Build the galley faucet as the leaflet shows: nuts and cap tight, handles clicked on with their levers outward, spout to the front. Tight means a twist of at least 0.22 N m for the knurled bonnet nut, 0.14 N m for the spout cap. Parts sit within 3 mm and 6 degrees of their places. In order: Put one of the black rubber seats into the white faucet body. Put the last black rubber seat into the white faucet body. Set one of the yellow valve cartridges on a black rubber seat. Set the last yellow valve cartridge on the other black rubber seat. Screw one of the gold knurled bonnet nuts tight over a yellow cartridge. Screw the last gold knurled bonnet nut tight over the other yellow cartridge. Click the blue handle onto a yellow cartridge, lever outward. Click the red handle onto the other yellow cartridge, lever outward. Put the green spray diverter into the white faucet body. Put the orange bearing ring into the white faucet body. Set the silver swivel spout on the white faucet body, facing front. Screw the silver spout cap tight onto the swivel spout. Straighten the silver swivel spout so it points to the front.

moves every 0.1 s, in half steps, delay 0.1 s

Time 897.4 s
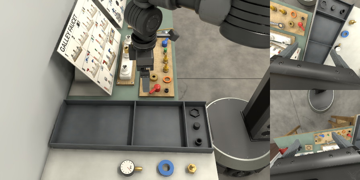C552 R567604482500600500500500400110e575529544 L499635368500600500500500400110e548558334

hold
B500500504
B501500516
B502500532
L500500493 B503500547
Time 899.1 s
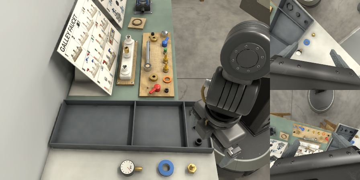C552 R550604441500600500543500410110e530529501 L536635309500600500543500410110e596559299

hold
hold
hold
hold
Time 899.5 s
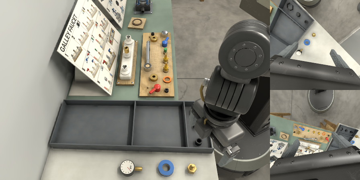C552 R550604441500600500543500410110e530529501 L536635309500600500543500410110e595559299

hold
R491510489500514500490e501496488
R483522473500528500480e501490476
R472536457500534500500e501488458
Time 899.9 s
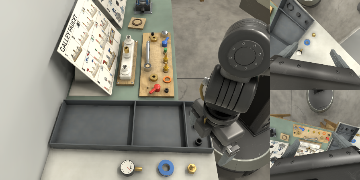C552 R548605440500600500536500407103e530529500 L536635310500600500543500410110e595559299

R465546447500536500485
R459554440500536500500e477520433
R457560436500536500490
R459564438499534502500
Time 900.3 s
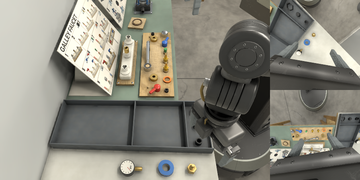C552 R541615428501600500512500401074e528529489 L536635310500600500543500410110e595559299

R460568439499534502490
R465568442499534502500
R467570444499536502490
R469572445499536502500
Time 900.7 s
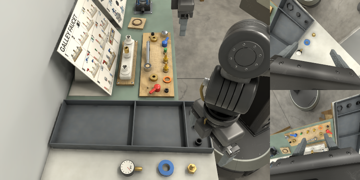C552 R533629416500600501487501401054e521539475 L536635310500600500543500410110e595559299

R469576448499536502490e483554443
R471580449497536500500
R474580451498534499493
R474582454500534500500
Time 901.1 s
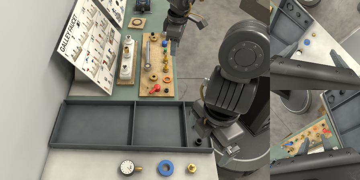C552 R527645405500600500462500408035e517550462 L536635310500600500543500410110e595559299

R476584458499534502500
R480586463499536502500
R482588470499536502500
R489580477499534502500
